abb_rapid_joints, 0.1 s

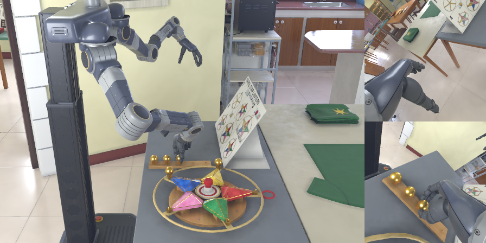R joints 55 61 -113 87 100 -56 -82, 365 -126 823, 0 0 -100, -27 96 0, 22, tips 15 29 124, 24 65 125, 6 66 125, -10 41 64, -21 40 58. L joints 63 62 1 43 37 -102 -80, 420 631 999, -1 0 -100, -90 43 0, 96, tips 15 12 123, 21 -106 124, 4 -106 125, -13 -107 122, -28 -104 102. Torso joints 650. Base. Camera 352 -1539 1650, 1 90 -43, 100 -1 1
T_ROB_R: MoveAbsJ [55.4,61.2,-113.4,87.2,100.1,-56.1,-81.7], vmax, fine, tool0;
T_ROB_R: g_MoveTo 22.0;
T_ROB_R: Set_thumb [15.1,28.8,124.1];
T_ROB_R: Set_index [24.2,65.4,125.2];
T_ROB_R: Set_middle [5.8,66.2,125.1];
T_ROB_R: Set_ring [-9.5,40.7,64.0];
T_ROB_R: Set_little [-21.1,39.5,58.1];
T_ROB_L: MoveAbsJ [63.0,62.1,0.9,42.7,36.9,-101.5,-80.3], vmax, fine, tool0;
T_ROB_L: g_MoveTo 96.0;
T_ROB_L: Set_thumb [15.1,12.0,123.1];
T_ROB_L: Set_index [21.1,-105.7,124.2];
T_ROB_L: Set_middle [4.0,-106.2,125.3];
T_ROB_L: Set_ring [-12.5,-106.9,121.5];
T_ROB_L: Set_little [-28.1,-104.4,102.2];
Set_torso [649.9];
Set_base [0.0,0.0,0.0];

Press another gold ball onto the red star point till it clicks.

T_ROB_R: MoveAbsJ [55.5,61.2,-113.4,87.3,100.0,-56.0,-81.6], vmax, fine, tool0;
T_ROB_R: g_MoveTo 6.2;
T_ROB_R: Set_thumb [18.1,59.2,111.6];
T_ROB_R: Set_index [21.9,49.2,119.6];
T_ROB_R: Set_middle [5.2,50.8,118.3];
T_ROB_R: Set_ring [-10.0,40.7,61.1];
T_ROB_R: Set_little [-20.1,39.5,55.7];
